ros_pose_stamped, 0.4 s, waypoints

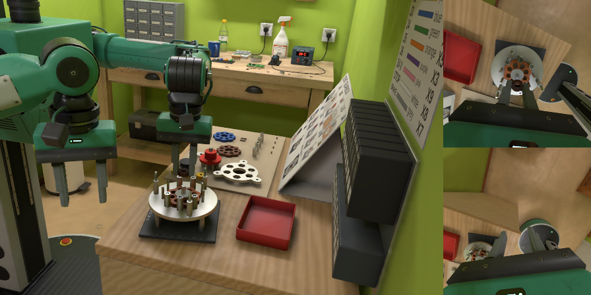R 460 -431 182, 0 0 -100, -88 -48 0, 46. L 555 -197 132, 0 0 -100, -99 -15 0, 24. Camera 766 -878 503, -17 90 -41, 98 21 6
right_pose: {position: {x: 0.4605, y: -0.4314, z: 0.1824}, orientation: {x: -0.860, y: 0.510, z: 0.000, w: 0.000}}
right_gripper: {position: 0.0460}
left_pose: {position: {x: 0.5550, y: -0.1972, z: 0.1316}, orientation: {x: 0.759, y: -0.652, z: -0.003, w: 0.001}}
left_gripper: {position: 0.0238}

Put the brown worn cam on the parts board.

right_pose: {position: {x: 0.4602, y: -0.4315, z: 0.1824}, orientation: {x: -0.860, y: 0.510, z: 0.000, w: 0.000}}
left_pose: {position: {x: 0.5479, y: -0.1453, z: 0.1603}, orientation: {x: 0.803, y: -0.596, z: 0.000, w: -0.002}}
left_gripper: {position: 0.0202}
